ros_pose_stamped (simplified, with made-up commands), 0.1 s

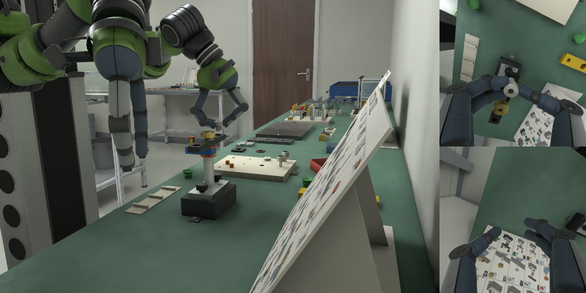R 442 -348 212, 0 0 -100, -50 87 0, 38, tips 0 -28 145, 12 27 147, -12 27 147. L 396 41 172, 2 0 -100, 97 26 2, 11, tips 0 15 128, 12 -14 131, -12 -14 130. Base. Camera 711 -693 313, -39 89 -23, 92 39 -3
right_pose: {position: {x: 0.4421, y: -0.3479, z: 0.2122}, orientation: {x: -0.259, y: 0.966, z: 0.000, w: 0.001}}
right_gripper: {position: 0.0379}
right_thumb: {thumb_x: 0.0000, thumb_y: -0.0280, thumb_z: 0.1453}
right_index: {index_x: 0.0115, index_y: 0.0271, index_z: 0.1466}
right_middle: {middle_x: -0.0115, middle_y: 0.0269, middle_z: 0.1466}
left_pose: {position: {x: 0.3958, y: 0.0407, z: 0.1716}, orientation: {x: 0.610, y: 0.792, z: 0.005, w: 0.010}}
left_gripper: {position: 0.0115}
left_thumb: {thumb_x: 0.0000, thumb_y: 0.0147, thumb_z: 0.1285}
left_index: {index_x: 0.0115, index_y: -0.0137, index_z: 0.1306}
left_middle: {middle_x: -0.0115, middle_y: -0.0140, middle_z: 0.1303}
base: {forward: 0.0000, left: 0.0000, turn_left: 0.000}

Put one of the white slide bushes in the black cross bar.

right_pose: {position: {x: 0.4423, y: -0.3480, z: 0.2121}, orientation: {x: -0.259, y: 0.966, z: 0.000, w: 0.001}}
right_thumb: {thumb_x: 0.0000, thumb_y: -0.0282, thumb_z: 0.1458}
right_index: {index_x: 0.0115, index_y: 0.0267, index_z: 0.1463}
right_middle: {middle_x: -0.0115, middle_y: 0.0268, middle_z: 0.1466}
left_pose: {position: {x: 0.3931, y: 0.0397, z: 0.1653}, orientation: {x: 0.608, y: 0.791, z: -0.058, w: -0.039}}
left_gripper: {position: 0.0000}
left_thumb: {thumb_x: 0.0000, thumb_y: 0.0092, thumb_z: 0.1259}
left_index: {index_x: 0.0115, index_y: -0.0087, index_z: 0.1279}
left_middle: {middle_x: -0.0115, middle_y: -0.0089, middle_z: 0.1280}
base: {forward: 0.0000, left: -0.0001, turn_left: 0.000}
